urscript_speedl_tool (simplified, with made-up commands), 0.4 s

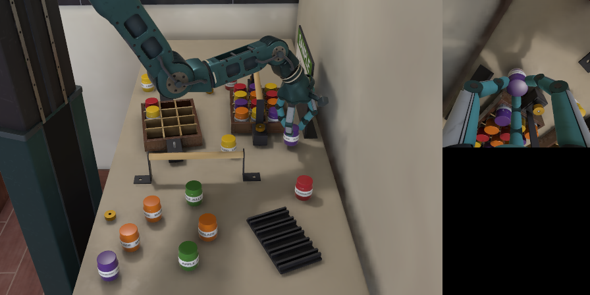R 190 724 1094, 0 100 0, -98 0 -18, 32, tips 0 -23 151, 22 13 152, -21 12 151. Base. Camera 1632, 0 59 81, 100 1 0

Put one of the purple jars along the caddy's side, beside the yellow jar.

speedl(in_tool([-0.019, 0.111, -0.153, 0.01, 0.00, 0.06]), a=5)
rq_move(226)
set_thumb([0.000, 0.000, 0.000])
set_index([0.000, 0.000, 0.000])
set_middle([0.000, 0.000, 0.000])
set_base([0.000, 0.000, 0.000])
